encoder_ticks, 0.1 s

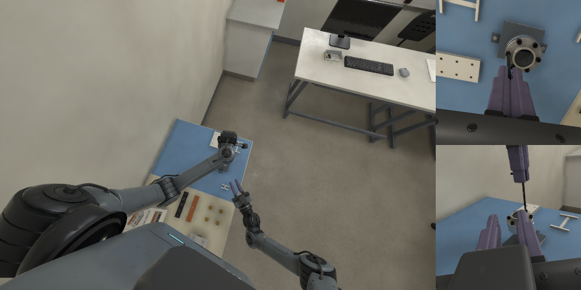R joints 21 25 -118 65 68 18 55, 308 -20 181, 61 79 0, 79 -61 0, 24. L joints 10 -4 -29 82 49 -93 82, 443 97 193, 0 -1 -100, -98 -20 0, 4. Torso joints 727. Base. Camera 207 25 1012, 29 16 -94, 47 -88 0
2289,2329,711,2782,2823,2254,2676,24,2156,2008,1715,2978,2610,996,2975,4,727,0,0,2048

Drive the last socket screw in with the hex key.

2289,2329,711,2782,2823,2254,2676,24,2178,1993,1700,2943,2754,1000,3144,0,727,0,0,2048
